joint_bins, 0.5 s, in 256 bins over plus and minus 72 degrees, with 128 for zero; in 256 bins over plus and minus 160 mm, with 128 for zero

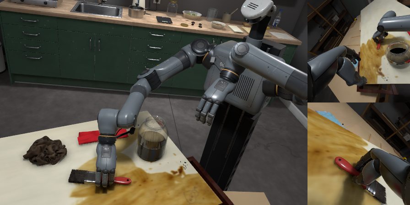R joints 53 32 -41 66 65 -58 -15, 727 -123 928, 1 0 -100, 71 70 1, 22, tips 17 21 124, 24 58 125, 6 60 125, -15 69 121. L joints 91 65 -57 122 -103 95 -101, 440 46 1188, -1 0 -100, -100 -5 1, 58, tips 17 -10 124, 27 -84 125, 6 -84 125, -16 -84 121. Torso joints 704. Camera 1177 343 1684, -69 -49 -53, -65 75 14

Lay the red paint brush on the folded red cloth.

128 128 128 128 128 128 128 7 129 146 123 127 120 125 128 121 126 128 126 128 128 128 128 128 128 128 128 153 128 128 128 128 128 128 128 128 128 128 128 128 128
